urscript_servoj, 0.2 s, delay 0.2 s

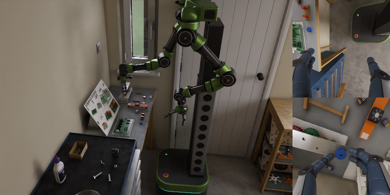R joints -7 15 68 -37 -77 -97, 566 -215 927, -3 5 -100, -35 93 6, 36, tips 0 -27 145, 12 26 146, -12 26 147. L joints -9 -54 120 4 -83 1, 114 201 926, 38 -11 -92, -92 8 -39, 126, tips 0 75 145, 12 -74 147, -12 -74 147. Torso joints 841. Base. Camera 201 1791 2083, 7 -85 -52, -100 -8 0
servoj([-0.1279, 0.2659, 1.1893, -0.6381, -1.3473, -1.6949]) # right
rq_move(182) # right
set_thumb([0.000, -0.027, 0.145]) # right
set_index([0.012, 0.026, 0.146]) # right
set_middle([-0.012, 0.026, 0.147]) # right
servoj([-0.1588, -0.9493, 2.0966, 0.0737, -1.4427, 0.0090]) # left
rq_move(0) # left
set_thumb([0.000, 0.075, 0.145]) # left
set_index([0.012, -0.074, 0.147]) # left
set_middle([-0.012, -0.074, 0.147]) # left
set_torso([0.841])
set_base([0.000, 0.000, 0.0000])

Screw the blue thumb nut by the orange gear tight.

servoj([-0.0468, 0.1428, 1.3375, -0.2367, -0.8635, -2.7470]) # right
rq_move(181) # right
set_thumb([0.000, -0.028, 0.145]) # right
set_index([0.012, 0.025, 0.146]) # right
set_middle([-0.012, 0.027, 0.147]) # right
set_base([0.000, 0.000, -0.0001])
